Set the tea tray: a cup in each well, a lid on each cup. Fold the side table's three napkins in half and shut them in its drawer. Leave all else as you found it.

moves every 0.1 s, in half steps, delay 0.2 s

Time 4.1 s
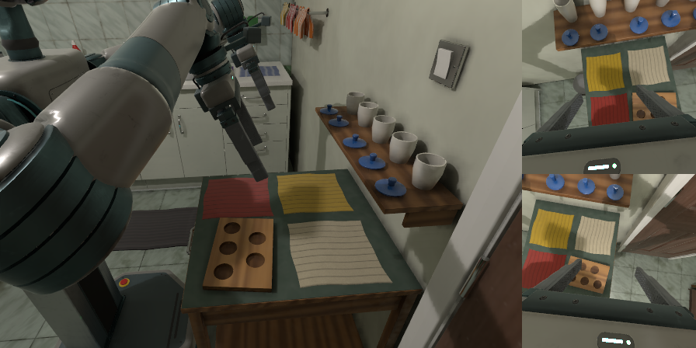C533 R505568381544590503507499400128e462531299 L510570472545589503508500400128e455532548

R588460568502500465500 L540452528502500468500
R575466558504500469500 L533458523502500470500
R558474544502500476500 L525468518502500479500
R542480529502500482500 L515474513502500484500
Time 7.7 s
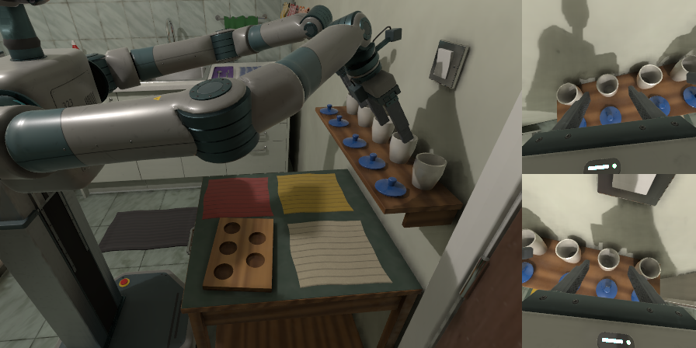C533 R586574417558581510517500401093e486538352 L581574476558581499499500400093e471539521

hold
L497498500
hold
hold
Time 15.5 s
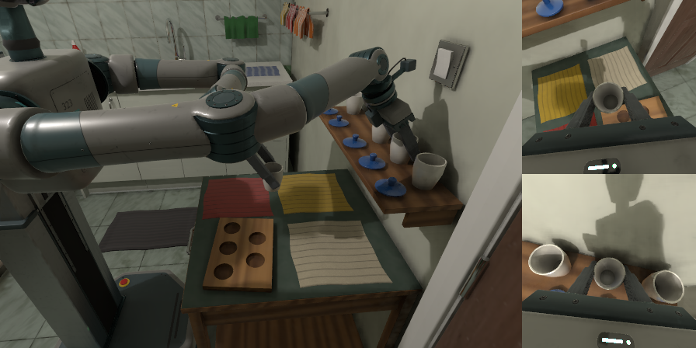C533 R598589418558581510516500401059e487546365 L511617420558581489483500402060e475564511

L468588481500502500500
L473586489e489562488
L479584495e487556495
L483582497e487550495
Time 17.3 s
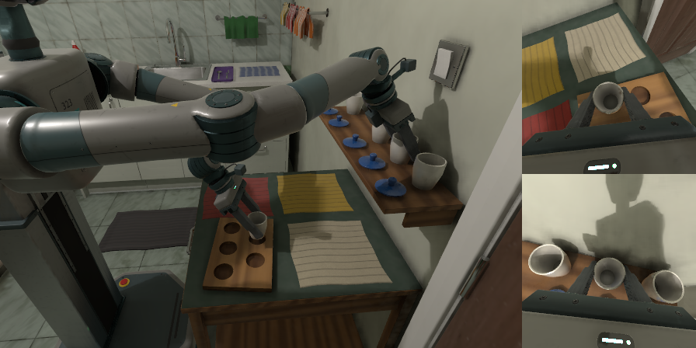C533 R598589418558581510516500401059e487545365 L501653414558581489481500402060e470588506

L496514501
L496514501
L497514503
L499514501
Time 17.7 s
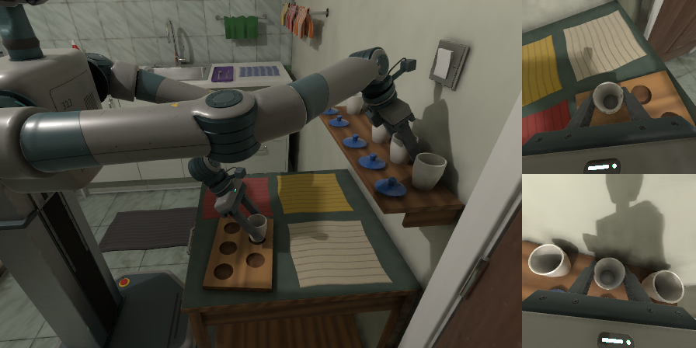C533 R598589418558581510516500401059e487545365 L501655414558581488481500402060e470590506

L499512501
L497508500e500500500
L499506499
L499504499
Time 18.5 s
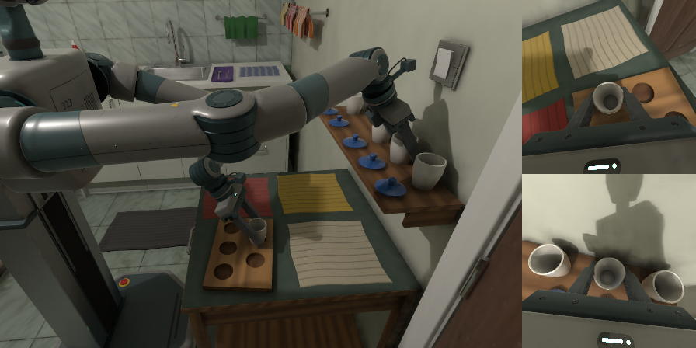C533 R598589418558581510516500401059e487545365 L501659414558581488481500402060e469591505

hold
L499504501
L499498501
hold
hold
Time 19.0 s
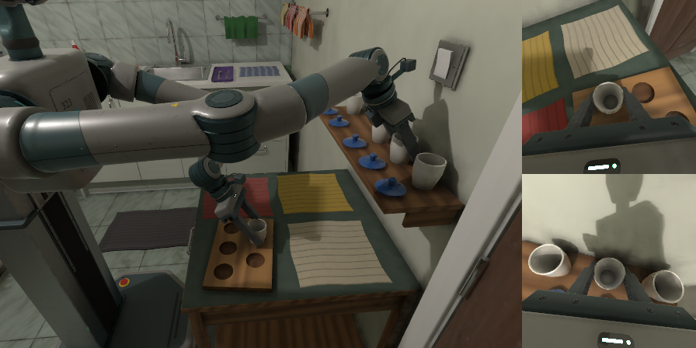C533 R597589418558581510516500401059e487545365 L501660414558581489481500402060e469591505

hold
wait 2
L497498500500500500514
hold
hold
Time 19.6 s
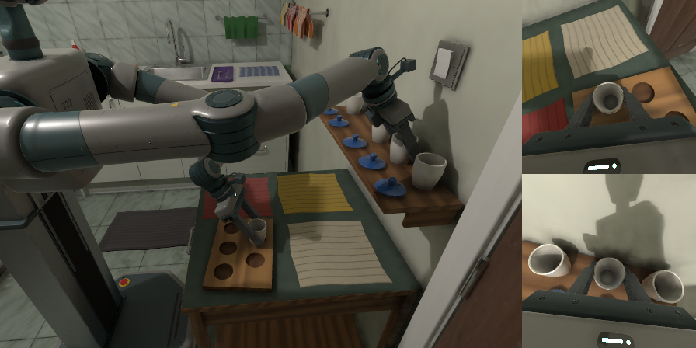C533 R598589418558581510516500401059e487545365 L501659415558581488481500402065e469591506

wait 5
L500498500
L501498501
hold
hold
hold
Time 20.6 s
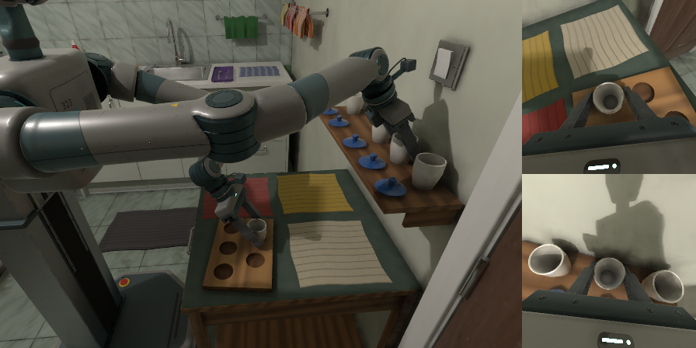C533 R598589418558581510516500401059e487545365 L501659415558581488481500402074e469591506

R494484500 L496488501
R492470500 L492474500
R490446501 L487456501
R484432498 L484442501
R464430485 L484432504e511464503
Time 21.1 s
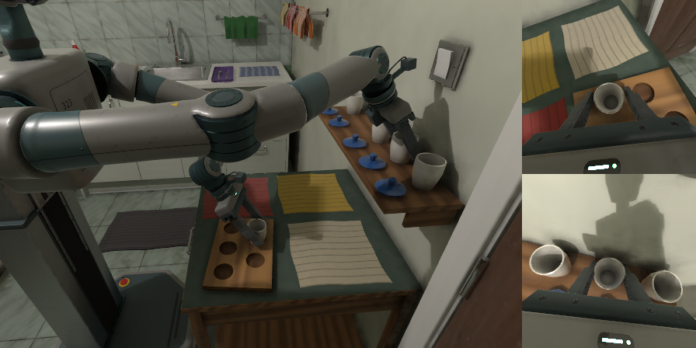C533 R597587418558581510516500401059e487543364 L501657415558581488481500402074e470590506

R441440468 L483426505e514454503
R416462447500502500500 L491420511
R403480433 L501418521500500500503
R394494427501504501500 L519416540501498499500
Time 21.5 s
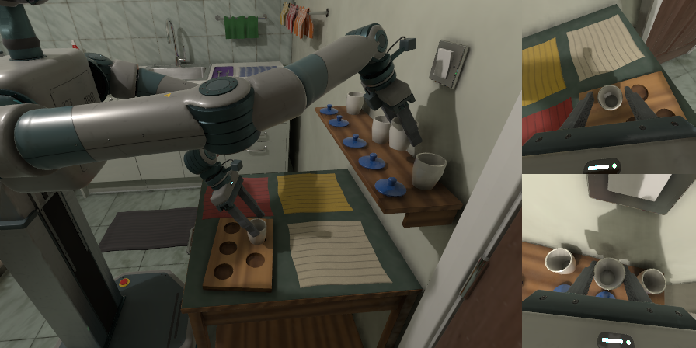C533 R591576416559580509516500401059e486539353 L499646415558581488481499402074e472583507

R391498427 L533416557
R390498428 L541416569e493438568
R388498430500502503500 L544414572499498499503e488432572
R387502431 L544414572499496499500
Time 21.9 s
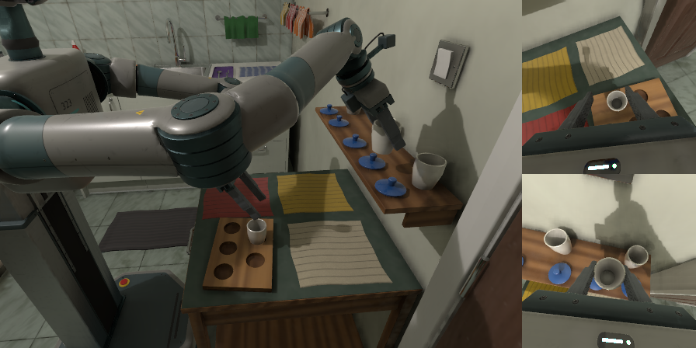C533 R575575403560580509514500401059e481539330 L502633422558581489482500402077e472574515

R387510437498504504500 L542414570
R388528447498504504500 L542416573
R391548461500506503500 L544418572500498497503
R393568475499506501500 L545418573500496497500
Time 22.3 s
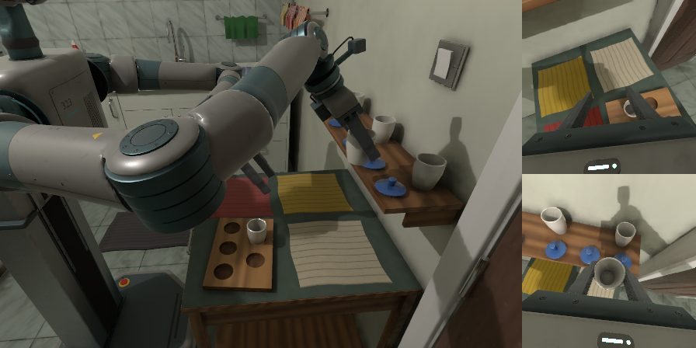C533 R557576392559580508513500401059e474540314 L510619434559580490483500401080e469563527

R397580488499506501500 L546416572e473446556
R401590495500506503500 L546414572e472442552
R405592496 L549414572500498497504
R407594495500506503500 L555416566
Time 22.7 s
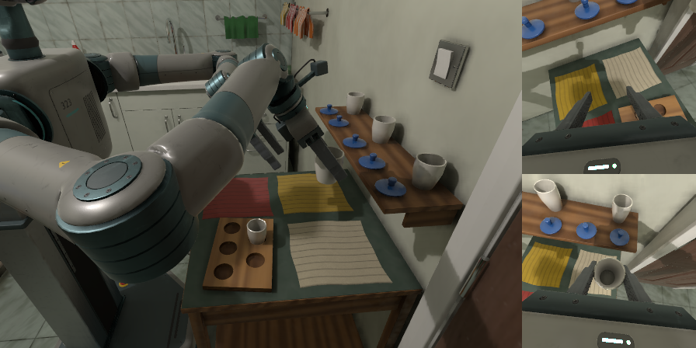C533 R539587388559580505509500400059e469546305 L518605446560580490484500401083e464554537

R410590495 L567418561500496497500
R411592499500506500500 L577424548
R412594504500506500500 L588432535
R416594505 L599442516e515470472
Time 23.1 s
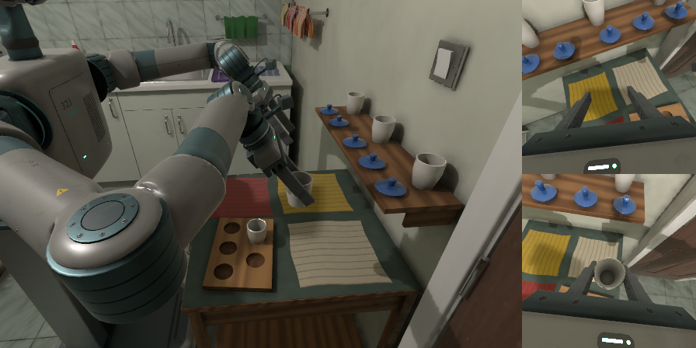C533 R524602387559581504506500400059e467554302 L528591457561579491486500401087e461546543

R423594507499504501500 L605452502
R435592507 L608462485
R446592510 L607470476
R459590512501502501500 L607476467
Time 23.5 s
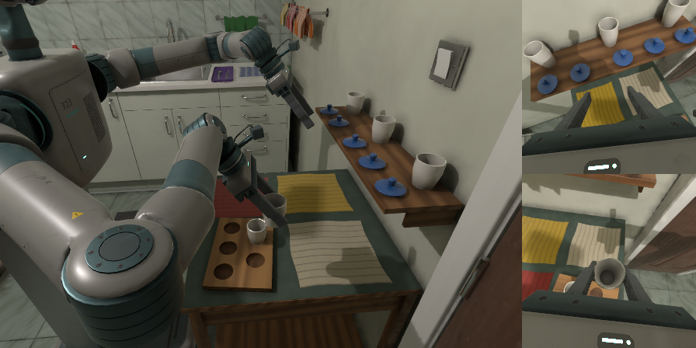C533 R511619388559581502503500400059e467565302 L544582459560579492486500401087e464542537

R469590513 L607480464
R476586515 L606480463
R477584516 L604482461e538488395
R480580517 L596484464
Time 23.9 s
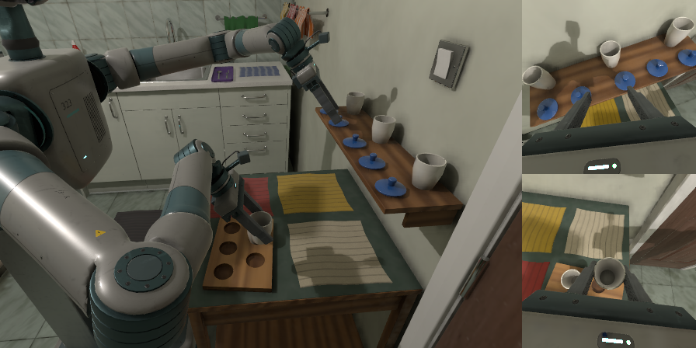C533 R505634390558581501502500400059e467575305 L563578454560580491486500401087e470541523

R480576517 L584486467
R483564514 L564488475
R488548511 L547490483
R493528507
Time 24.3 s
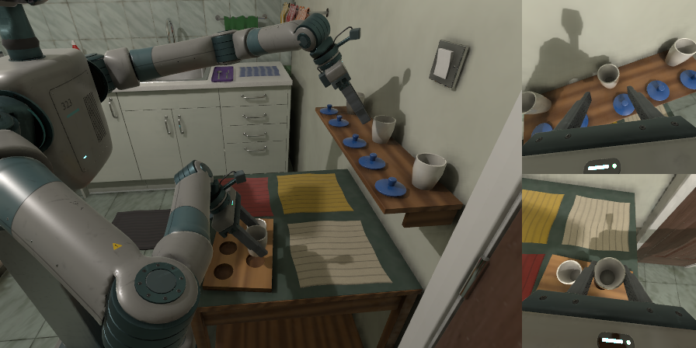C533 R502648392558581501502500400059e466584308 L579576448560580492486500401087e475539507

L510496496
hold
hold
hold
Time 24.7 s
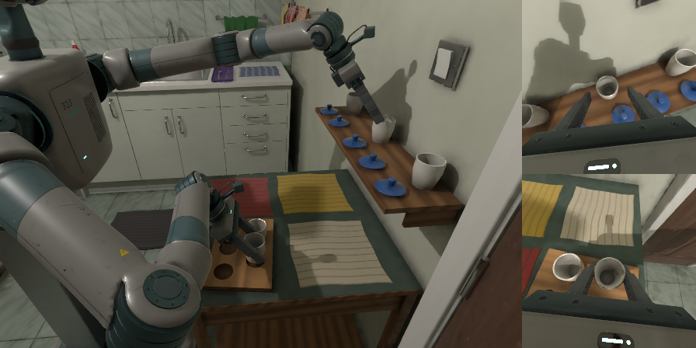C533 R501653393558581502502500400059e465587309 L584575446561579492486500401087e476538503

hold
hold
R499496501
L496496504
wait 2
L496498501
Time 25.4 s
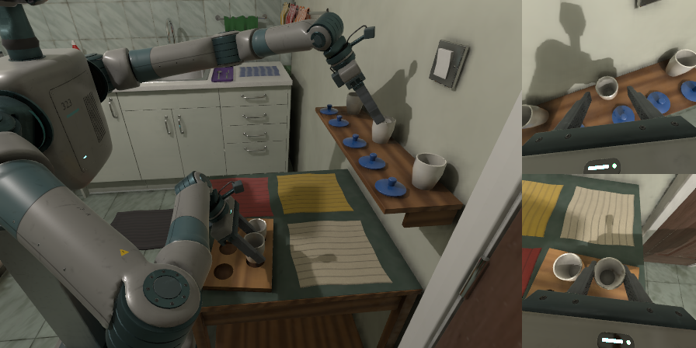C533 R501653393558581502502500400059e465587309 L584575447561579492486500401087e476539503

L496498501
hold
R499498501 L499500501
R498502504 L504508502
R500506506 L514518500500500500496
R500512506 L525530501
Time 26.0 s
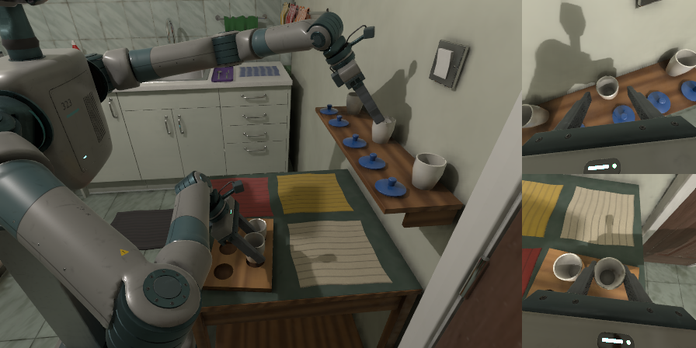C533 R501653393558581502502500400059e465587309 L584576447561579492486500401087e476539503

R501516504 L534540498500498500497
R500518503 L538548497
R499518501 L540548495
R497516503 L534542498
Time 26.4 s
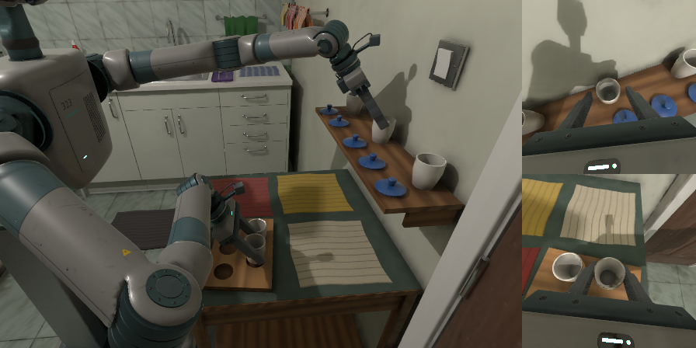C533 R501656394558581501502500400059e465588310 L590582446560579492487500401080e477542497

R497514503 L524534499
L513522502
L504508502500500497503
hold
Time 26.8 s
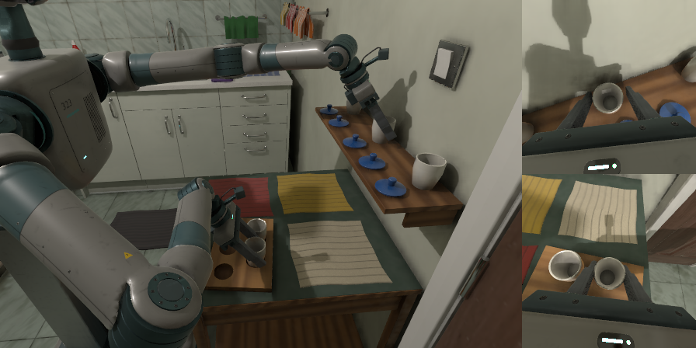C533 R501659394558581502502500400059e465590310 L595589446560579492487500401080e478546489

R497498500 L496496501499500499496
hold
L496498501
hold
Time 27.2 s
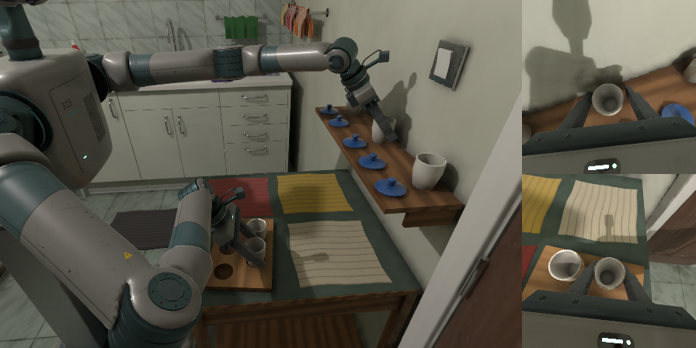C533 R501659394558581502502500400059e465590310 L595589446561579492487500401079e478546489

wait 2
L494498503500500500503
R499498501
L494498503500500500496
R499500501
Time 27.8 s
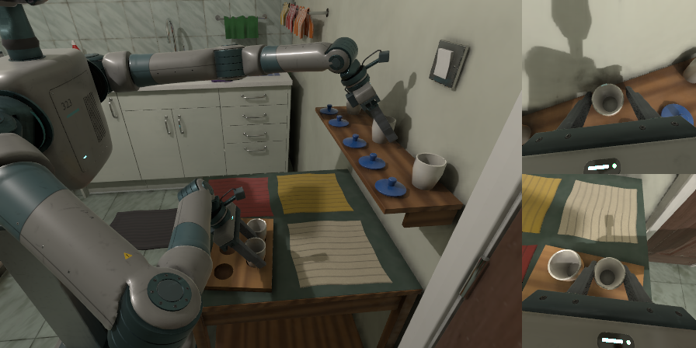C533 R501659394558581502502500400059e465590310 L595589446561579492487500401082e478546490

R497502503
R496504501 L496496501
R497504500
R497502500
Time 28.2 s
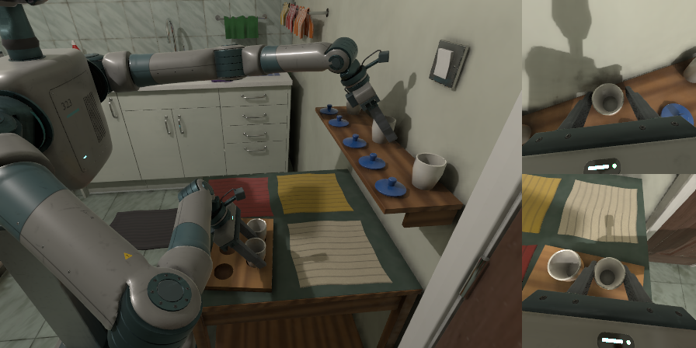C533 R501659394558581502502500400059e465591310 L595589446561579492487500401078e478546490

R499502501
hold
R499502501
R499504501
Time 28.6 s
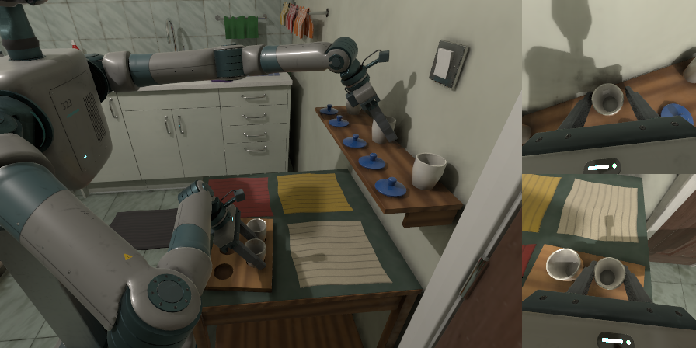C533 R501660394558581501502500400059e464591310 L595589446561579492487500401078e478546490

R499498501
R499498501500500500500
hold
hold
hold
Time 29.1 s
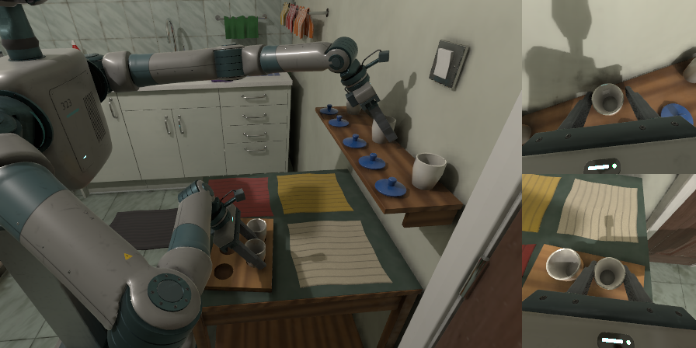C533 R501660394559581501502500400059e464591310 L595589446561579492487500401078e478546489

hold
R499498501500500500515 L494498503500500500496
R497498503500500500510
L496498501500500500496
hold
R499498501 L496496501500500500496
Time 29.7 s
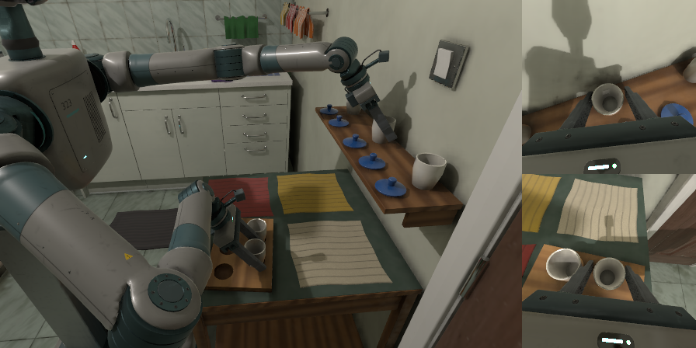C533 R501660394558581501502500400069e464591310 L595589446561579492487500401070e478546490

hold
L497496503500500500496
L497498503
L496498501499500499496
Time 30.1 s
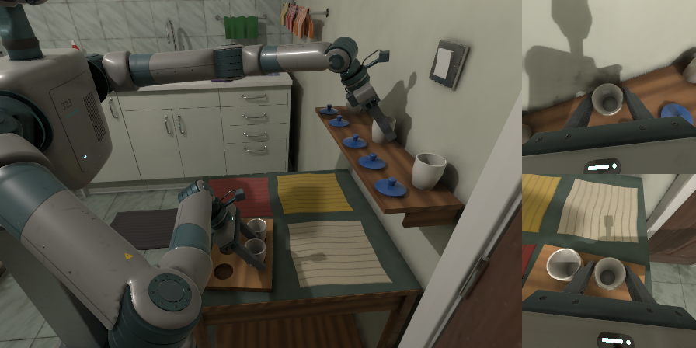C533 R501660394558581501502500400069e464591310 L595589446561579492487500401062e478546489

hold
L494498503500500500496
L494498503500500500500
hold
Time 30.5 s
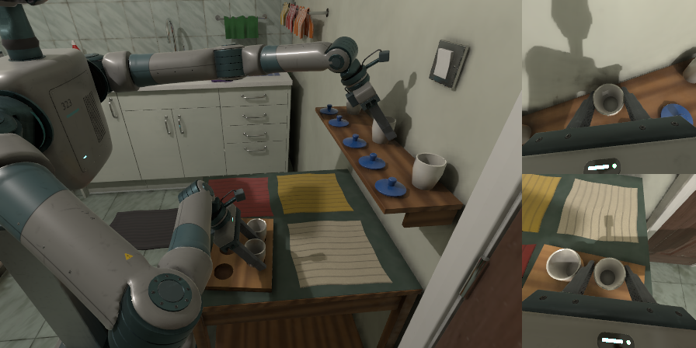C533 R501660394558581501502500400069e464591310 L595589446561579492487500401059e478546490

hold
hold
R496488501 L494486503
R493478501 L494472503
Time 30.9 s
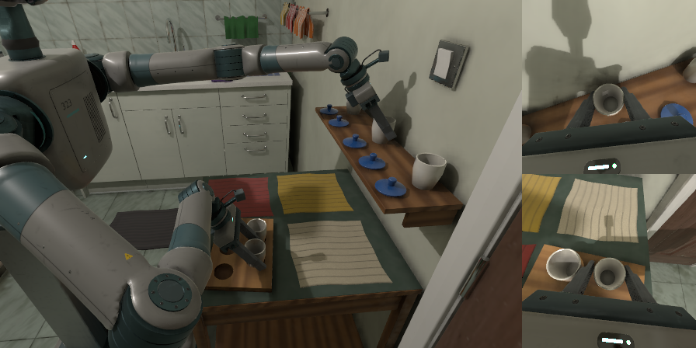C533 R501660394558581501502500400069e464591310 L595589446561579492487500401059e478546490

R489462503 L491448503
R486450503 L484432501
R483440502 L460430508
R484436501 L433442517500502500500
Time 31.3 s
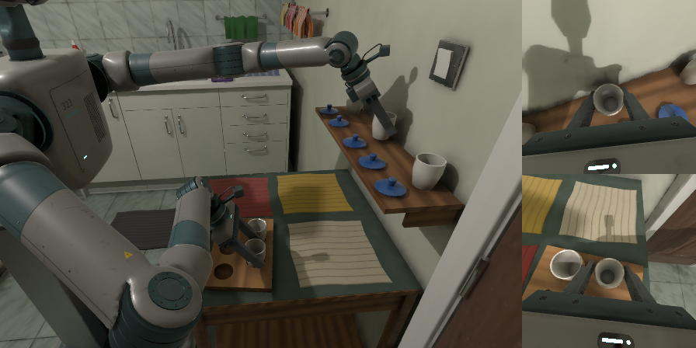C533 R500655394559581502502500400069e465589310 L595582446561579492487500401059e478543490

R486432500 L406464529e482488620
R492430500499500499505 L389484534499504501500
R503426492500500500500 L376498535
R520422483499498501500 L371504532500504503500
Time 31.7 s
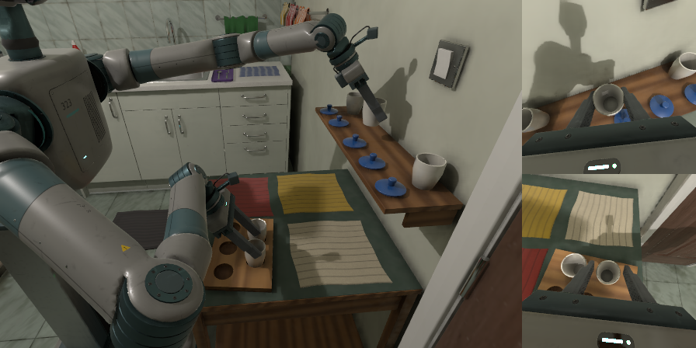C533 R498645394559581501502500400074e467583309 L582575449562578492487500401059e475540507

R536418474 L371502532500504503500
R546416470500498503500 L371500530500504503500e461502595
R552418470500498503500 L371504524500504503500e461500584
R552418470500498503503 L372512511500504503500
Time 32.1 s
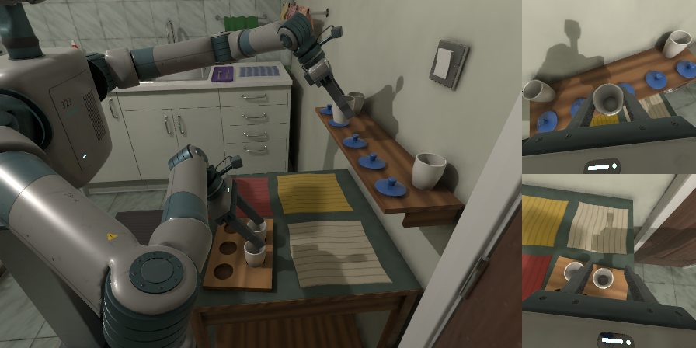C533 R503632391558582502503500400074e467573305 L561575454562578490485500401059e469541527

R553418472500498503500 L377528487500504503500
R553418469500498503504 L386542468500506503500
R552418470500498503500 L396556450
R552418470500498503500 L404562440501506501500
